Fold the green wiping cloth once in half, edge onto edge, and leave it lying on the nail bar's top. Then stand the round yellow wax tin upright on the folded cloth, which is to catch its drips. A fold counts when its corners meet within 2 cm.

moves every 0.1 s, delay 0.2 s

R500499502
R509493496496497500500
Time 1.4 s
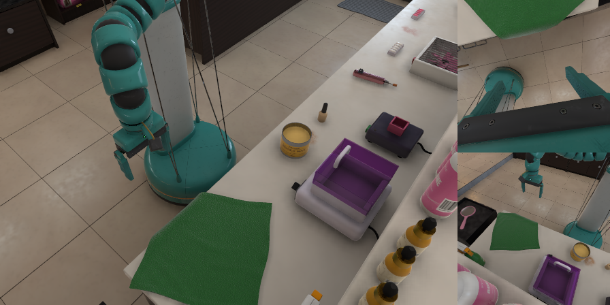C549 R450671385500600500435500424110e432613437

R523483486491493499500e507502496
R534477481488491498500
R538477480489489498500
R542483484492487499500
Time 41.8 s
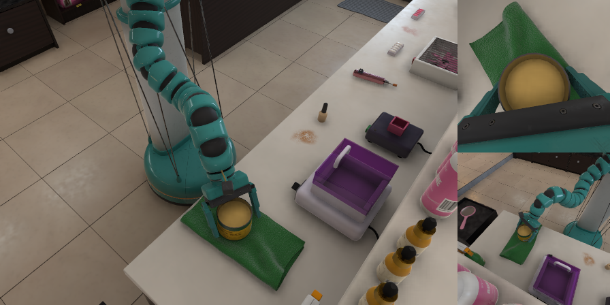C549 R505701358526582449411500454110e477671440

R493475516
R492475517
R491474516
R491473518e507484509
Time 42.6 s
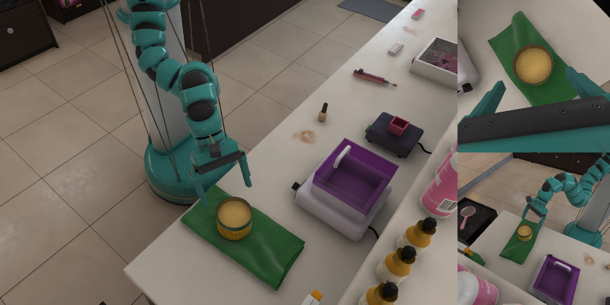C549 R498682370527582449411500454110e483662447

Re499499498
hold
hold
hold
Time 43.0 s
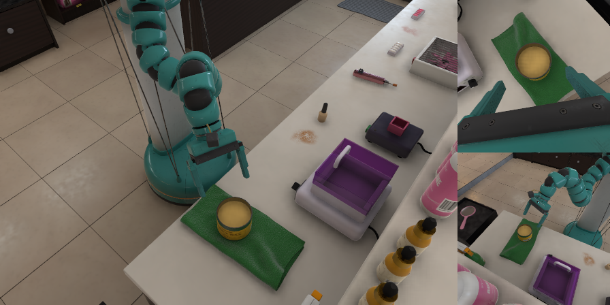C549 R497678373526582449411500454110e484658448

hold
hold
hold
hold
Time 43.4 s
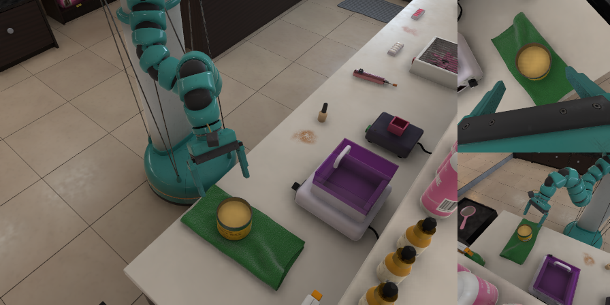C549 R497678373526582449411500454110e484658448

hold
hold
hold
hold
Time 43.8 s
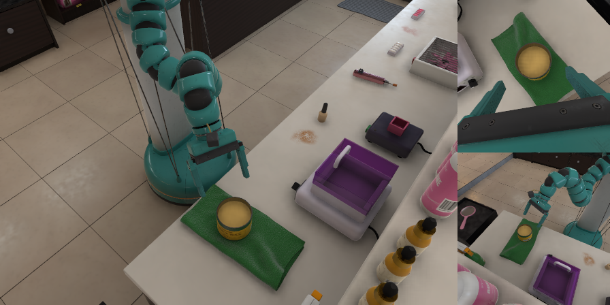C549 R497678373526582449411500454110e484658448

done
